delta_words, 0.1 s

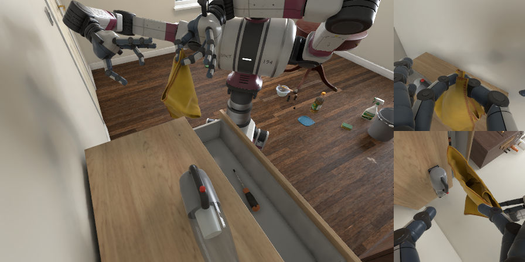R -205 326 578, 72 49 -49, 69 -57 45, 66, tips 0 -47 145, 23 102 129, 0 37 147, -23 103 129. L -35 244 490, -51 34 -79, -84 0 54, 0, tips 0 8 144, 23 -77 145, 0 -7 148, -23 -78 145. Camera 826, 0 73 69, 100 0 0

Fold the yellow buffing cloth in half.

R right 9 up 5 away 4 tipaway 10 cw 12 tipright 13 close 16t500509500i500499500m500492500r500499500 L right 0t500473483i500499500m500543467r500500500
